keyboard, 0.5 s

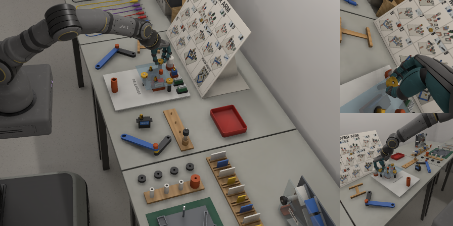R 5 1069 1348, 0 100 -2, 75 1 66, 18, tips 11 21 104, 17 52 106, 3 51 105. Camera 1134, 3 71 71, 100 -4 0

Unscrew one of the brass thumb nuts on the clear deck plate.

> a1 r1 q41 x15
